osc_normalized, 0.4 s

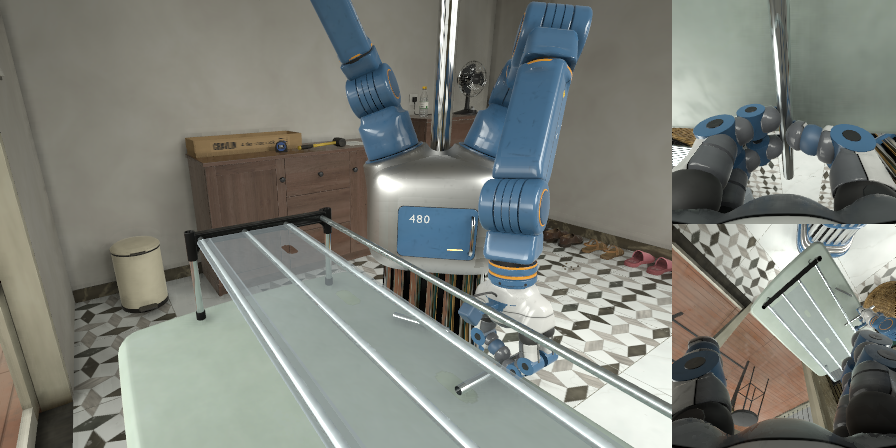R 458 -337 1323, 0 0 -100, 0 100 0, 115, tips 0 -72 116, 15 70 117, -15 70 117. L 586 101 782, 8 8 -99, -71 -70 -11, 2, tips 0 13 105, 15 -12 109, -15 -12 109. Camera 1096 -23 1141, -92 -22 -32, -23 97 -2

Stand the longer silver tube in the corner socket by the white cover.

[0.000, 0.000, 0.000, 0.000, 0.000, 0.000, -1.00, 0.000, 0.000, 0.000, 0.000, 0.000, 0.000, 0.000, 0.000, 0.000, -0.049, 0.055, 0.109, -0.030, -0.024, 0.000, 1.00, 0.000, 0.000, 0.000, 0.000, 0.000, 0.000, 0.000, 0.000, 0.000]
